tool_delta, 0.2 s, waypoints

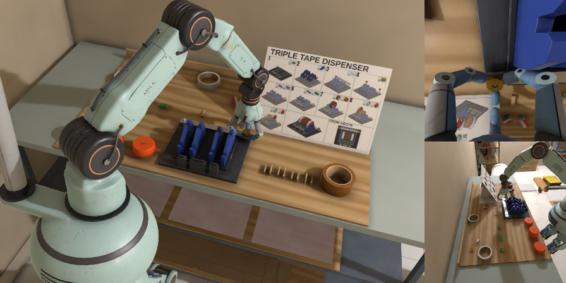R 153 994 1081, 0 100 0, -65 0 76, 32, tips 0 -24 132, 21 12 132, -21 13 132. Base. Camera 1035, 2 69 72, 100 -3 0

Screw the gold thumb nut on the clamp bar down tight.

R500500500500500501490t500505500i496498500m504497500 B500500500
